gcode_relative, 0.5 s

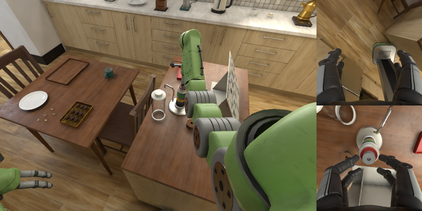R 599 -481 203, -5 -6 -100, 79 -62 0, 45, tips 19 -31 146, 18 30 146, -18 27 146, -18 -27 146. L 416 307 202, 0 0 -100, 0 -100 0, 126, tips 18 74 147, 18 -74 147, -18 -74 147, -18 74 147. Base. Head -28 50. Camera 102 -38 792, 57 -30 -77, -47 -88 0

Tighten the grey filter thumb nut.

T1 G91 G1 X16.6 Y-1.2 Z-0.6 A0.4 B-0.2 C58.6 S43.1
T1 M100 (index) 0.0 -1.2 0.8
T1 M100 (ring) 0.0 -1.3 1.1
